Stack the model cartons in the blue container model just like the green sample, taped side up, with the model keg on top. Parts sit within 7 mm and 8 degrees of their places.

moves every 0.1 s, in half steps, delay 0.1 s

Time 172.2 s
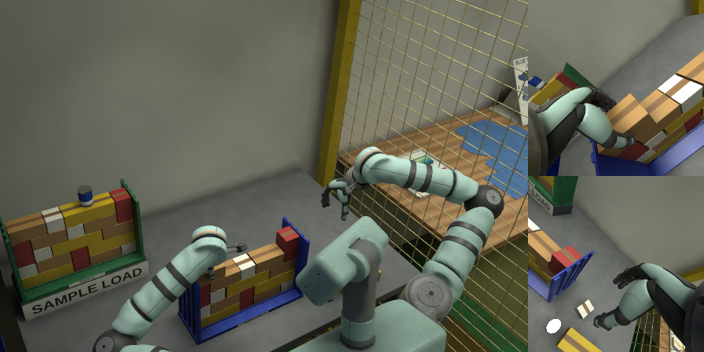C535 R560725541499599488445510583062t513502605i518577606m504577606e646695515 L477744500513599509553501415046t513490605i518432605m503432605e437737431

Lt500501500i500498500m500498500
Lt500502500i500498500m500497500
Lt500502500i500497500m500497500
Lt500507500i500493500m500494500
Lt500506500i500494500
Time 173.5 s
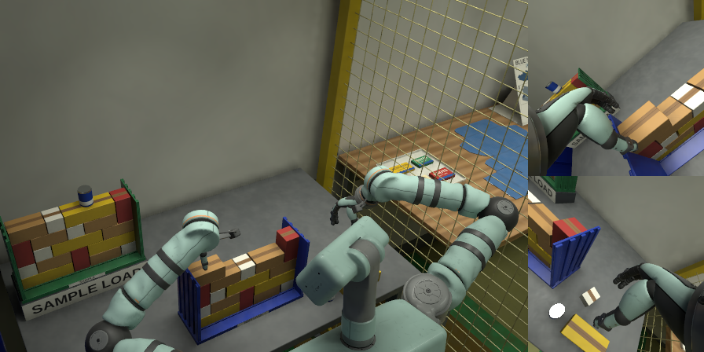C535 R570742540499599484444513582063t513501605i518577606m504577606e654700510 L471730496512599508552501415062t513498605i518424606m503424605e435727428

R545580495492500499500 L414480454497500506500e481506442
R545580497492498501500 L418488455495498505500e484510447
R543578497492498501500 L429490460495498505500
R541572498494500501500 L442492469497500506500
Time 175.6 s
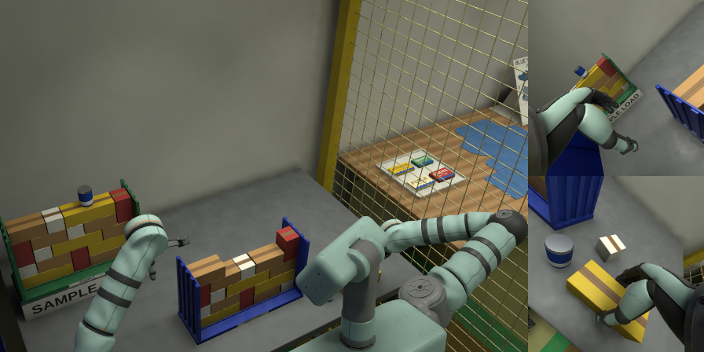C535 R586787540499597474443520580048t513507605i518568606m504568606e661706506 L444725482506600505553501415062t513498605i518424606m503424605e429729408

R500500498t501518498i499492499m500494499
R500500498
R500490498t501518498i500489499m500492499
R498462498
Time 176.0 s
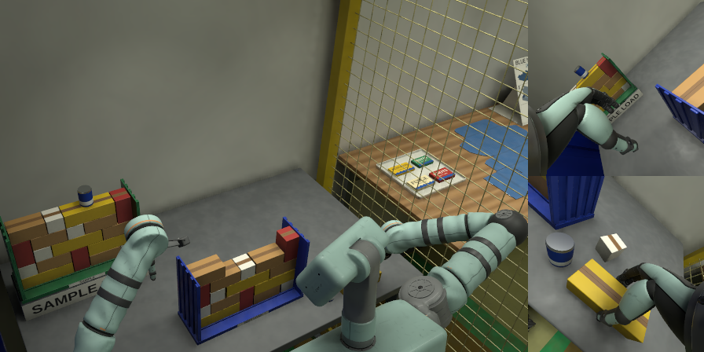C535 R586787540499597474443520580046t513509605i518568605m504568605e661706506 L444725482506600505553501415062t513498605i518424606m503424605e429729408

R496430499
R492404499
R488390498
R484386497
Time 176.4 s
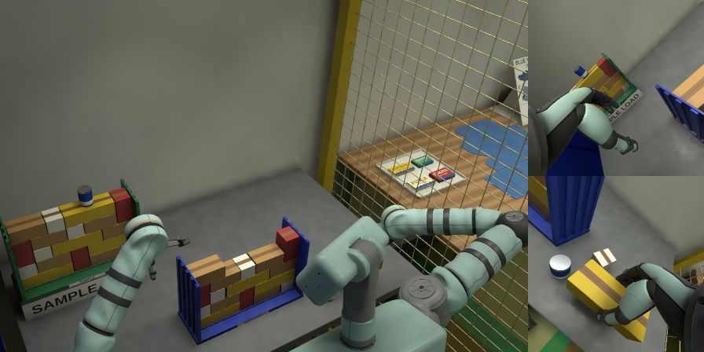C535 R585771540499597475443520580046t513509605i518568605m504568606e663704502 L444725482506600505553501415062t513498605i518424606m503424605e429729408

R480388499
R474390498
R464392494
R449402488498502500500
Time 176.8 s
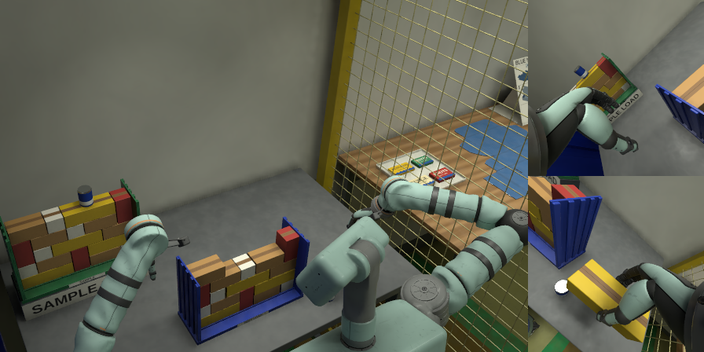C535 R580747540499597475443520580046t513509605i518568605m504568606e663702501 L444725482506600505553500415062t513498605i518424606m503424605e429729409

R434412481
R421426477e436476559
R411440474e424468557
R404452469e417468554
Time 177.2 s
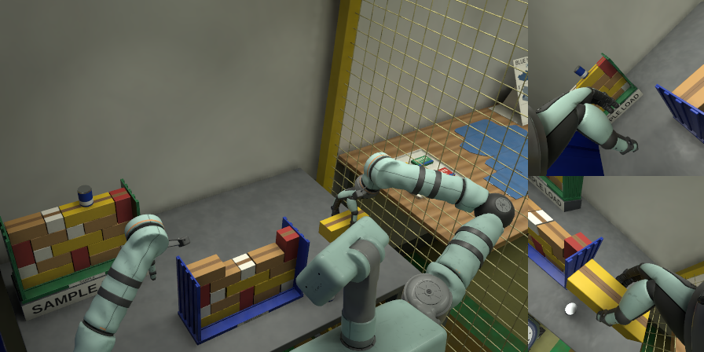C535 R564730536499596474444521580046t513509605i518568605m504568606e652698512 L444725482506600504553500415062t513498605i518424606m503424605e429729408

R400462466e409468548
R400470466
R398476466502502502500
R398480468
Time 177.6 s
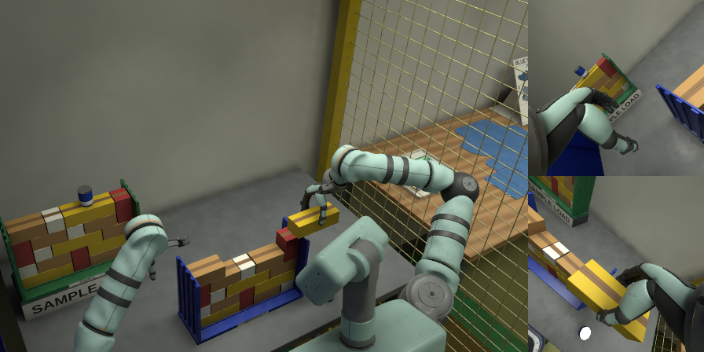C535 R542722528499596474444522580046t513509605i518568605m504568606e632691522 L444725482506600504553500415062t513498605i518424606m503424605e429729408

R398484470
R397492472
R406506477
R431534487
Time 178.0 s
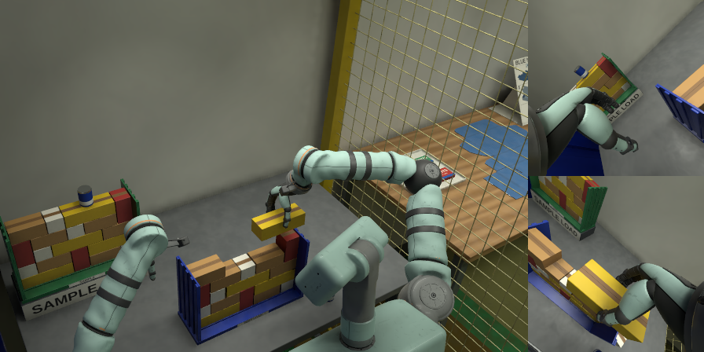C535 R519720522499597474445521581046t513509605i518568605m504568606e609685525 L444725482506600505553500415062t513498605i518424606m503424605e429729408

R456560495
R478572499
R492570501
R500556500
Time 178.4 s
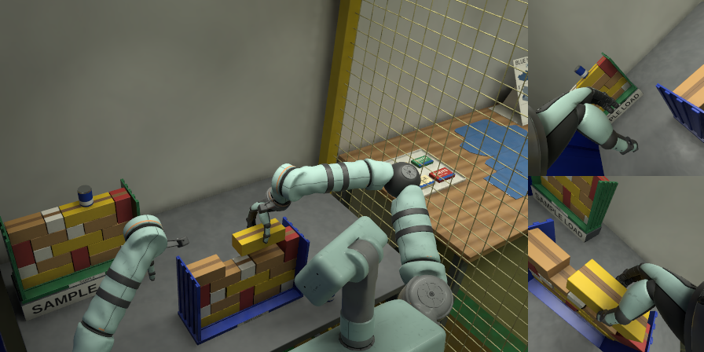C535 R509733520499597474445521581046t513509605i518568605m504568606e597689527 L444725482507600505553500415062t513498605i518424606m503424605e429729408

R502538498
R502516498
hold
hold
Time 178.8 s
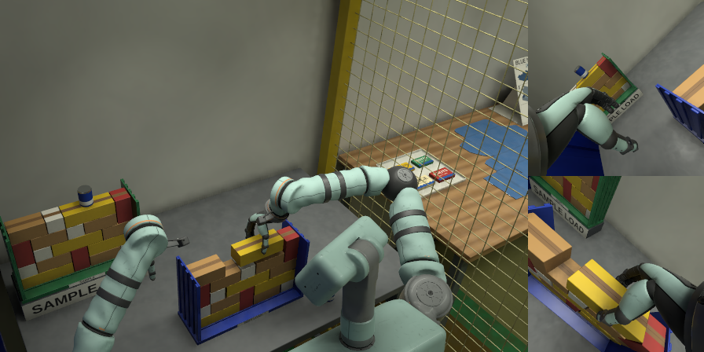C535 R509741520498597474445521581046t513509605i518568605m504568606e596693529 L444725482506600505553501415062t513498605i518424606m503424605e429729408

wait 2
R504496501
hold
R504498501 L502496498
hold
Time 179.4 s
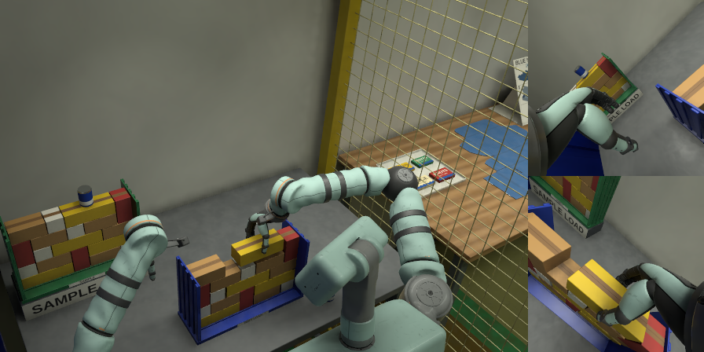C535 R509741521498597474445521581046t513509605i518568605m504568606e597693529 L444725482507600505553500415062t513498605i518424606m503424605e429729408

hold
R508502503502500502500
R513510506504500503500
R512510504
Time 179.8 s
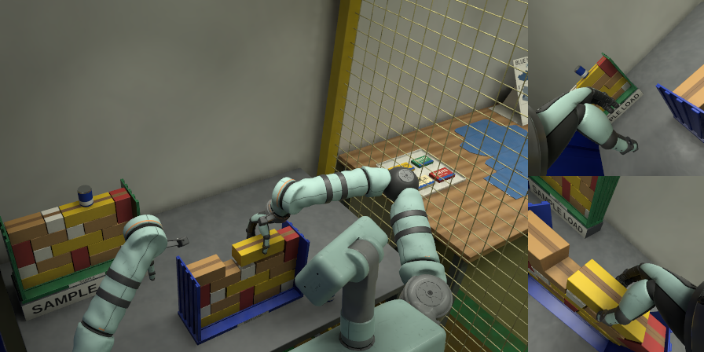C535 R510742522497597475445519581046t513509605i518568605m504568606e598694530 L444725482507600505553501415062t513498605i518424606m503424605e429729408

R508508501t500513499i499492499m500495499
R504504501t500504500i500497500m500498500
R502500498t500499500i500501500m500501500
R502498498t500499500i500502500
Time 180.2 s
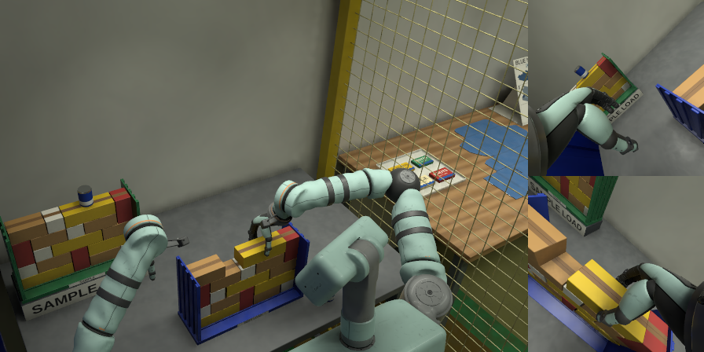C535 R511744522497597476444519581048t513508605i518568606m504569606e599695530 L444725482507600505553500415062t513498605i518424606m503424605e429729408

Rt500499500i500502500m500502500
Rt500498500i500502500m500503500
Rt500495500i500506500m500507500
Rt500493500i500507500m500507500
Rt500496500
